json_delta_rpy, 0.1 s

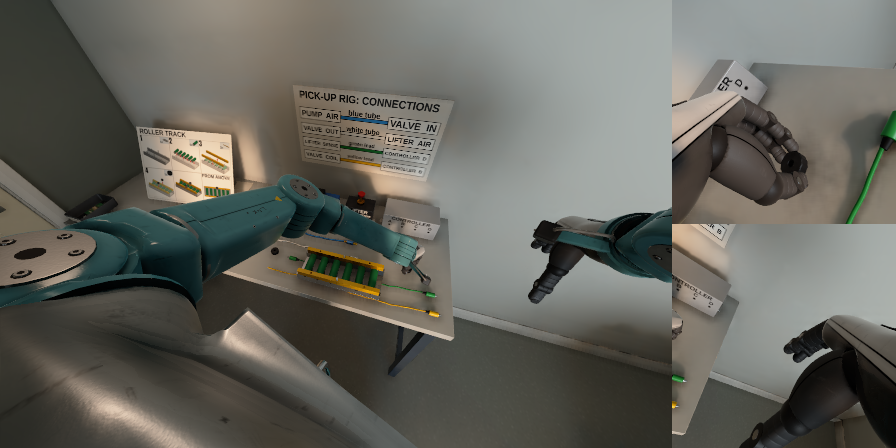R 459 -115 347, 0 0 -100, 100 0 0, 96, tips 15 -12 123, 21 106 124, 4 106 125. L 561 80 34, 0 0 -100, -99 11 0, 20, tips 15 -29 124, 24 -65 125, 7 -64 125. Base. Head 35 47. Camera 103 46 667, 56 39 -73, 57 -82 0

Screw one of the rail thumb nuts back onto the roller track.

{"left": {"position": {"x": -0.6, "y": 1.5, "z": 17.0}, "rotation": {"roll": 0.0, "pitch": -0.2, "yaw": 2.0}, "grip": 0.05}}
